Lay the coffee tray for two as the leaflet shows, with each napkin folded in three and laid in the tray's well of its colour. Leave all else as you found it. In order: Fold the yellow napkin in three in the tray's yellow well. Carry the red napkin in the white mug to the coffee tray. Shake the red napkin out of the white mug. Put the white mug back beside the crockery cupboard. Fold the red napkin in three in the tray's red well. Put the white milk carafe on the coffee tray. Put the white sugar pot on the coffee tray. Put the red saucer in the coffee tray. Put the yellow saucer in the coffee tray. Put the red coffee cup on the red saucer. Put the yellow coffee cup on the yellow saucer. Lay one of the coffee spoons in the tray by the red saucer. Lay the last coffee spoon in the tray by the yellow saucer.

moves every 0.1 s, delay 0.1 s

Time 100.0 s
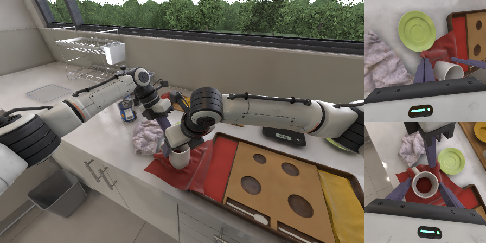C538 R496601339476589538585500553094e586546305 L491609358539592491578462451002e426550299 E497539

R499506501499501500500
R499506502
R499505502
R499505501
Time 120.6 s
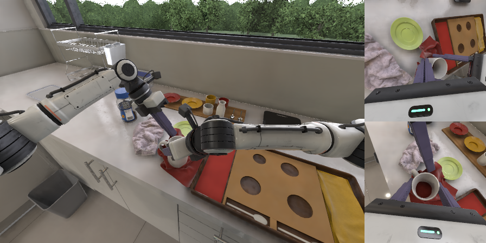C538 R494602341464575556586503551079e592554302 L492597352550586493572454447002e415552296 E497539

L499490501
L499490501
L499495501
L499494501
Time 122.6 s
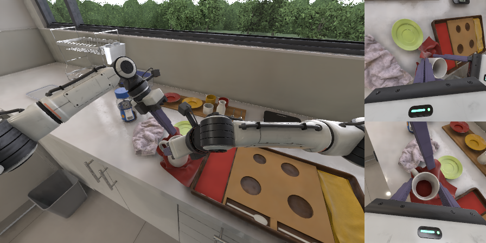C538 R494602341466577554586503550079e592553301 L492596352550586493571454447002e415551296 E497539

hold
L499499500500500500522
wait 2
L500500500
hold
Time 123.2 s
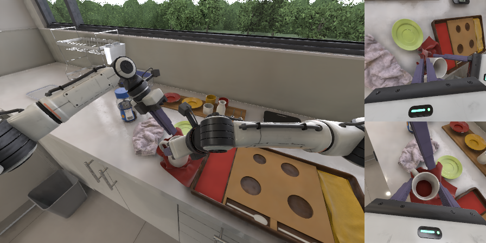C538 R495602341466577554587503550079e592553301 L491595352551586493571454447024e415551296 E497539

hold
hold
hold
L500499500500500500504
R500499500 L498495501501500499500
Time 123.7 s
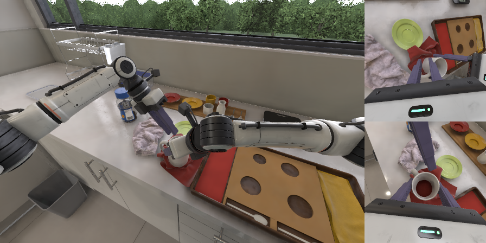C538 R495602341466578553587503550079e592553302 L491595352550586493571454448024e415551296 E497539

R500496499 L494489503502501499508
R501490500e501492501 L489480504504501497500
R501484500e502488501 L486472505506502496508
R501482499 L483470505507502495500
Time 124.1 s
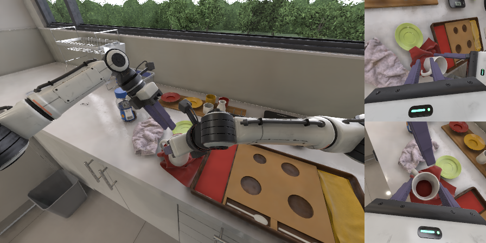C538 R495598340466578553587503550079e592550302 L487587354554584497569454444040e411549294 E497539

R501482500500500501500 L484472504507502495504
R500485499497500507500 L486478502507502495500
R499486498494500513500 L488481500508502494504
R499487498494501515500 L490485497508502494500
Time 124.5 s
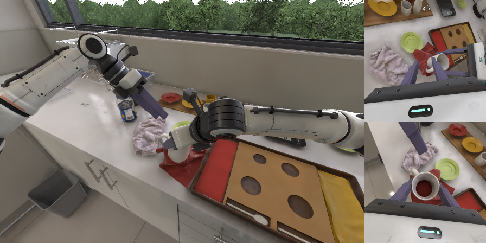C538 R495592340459577549586514549079e597549300 L481576355560580505563456436048e403548291 E497539

R498487498494501515500 L491488495508503494504e480503488
R497488498493501515500 L491489496508503494500
R498488498493501515500 L490489496508503494508
R498488498493501515500 L491488495508503494500
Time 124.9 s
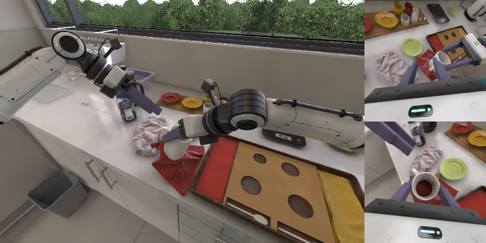C538 R494587339443570542580538545079e605552294 L477571353567573512557459428060e395550285 E497539

R498488498493500515500 L491488495508502494504
R498488498493500515500 L491488494508502494500
R499487498493501515500e514505487 L492489494508503494504
R499487498493501515500e513504487 L493490494509503493500
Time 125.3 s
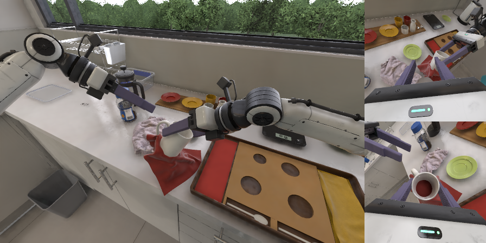C538 R494582338428560535569560539079e611555289 L473565351574565519551464422068e388553279 E497539

R499487499493501516500e512506487 L494491492508502493504
R499487498493501516500 L495491491508502494500
R499486498494501515500 L497491491508503494500
R499486498493501515500 L499492490509503494500
